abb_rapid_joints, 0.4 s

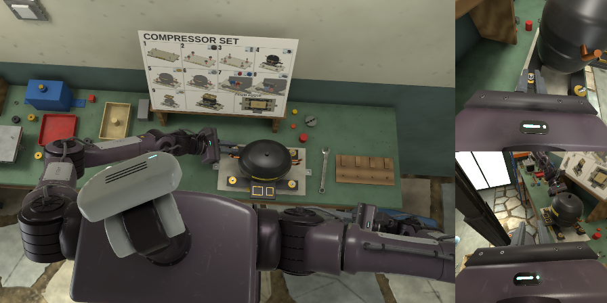R joints 22 110 -97 107 6 67 -158, 175 -368 250, 19 90 -40, 98 -21 0, 24. L joints 43 22 -96 68 -8 13 -139, 438 -101 56, 15 -84 -53, -98 -18 0, 12. Torso joints 942. Base. Camera -10 -103 1339, 32 2 -95, 5 -100 0
T_ROB_R: MoveAbsJ [21.6,110.3,-97.5,107.1,6.1,66.9,-157.5], vmax, fine, tool0;
T_ROB_R: g_MoveTo 24.0;
T_ROB_L: MoveAbsJ [42.6,21.9,-96.5,68.5,-7.9,13.0,-139.1], vmax, fine, tool0;
T_ROB_L: g_MoveTo 11.9;
Set_torso [941.9];
Set_base [0.0,0.0,0.0];

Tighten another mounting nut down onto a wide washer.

T_ROB_R: MoveAbsJ [21.6,110.3,-97.6,107.2,6.2,66.9,-157.6], vmax, fine, tool0;
T_ROB_L: MoveAbsJ [47.2,18.5,-99.8,62.1,-13.5,22.7,-141.5], vmax, fine, tool0;
T_ROB_L: g_MoveTo 0.0;
Set_base [-0.1,-0.1,0.0];
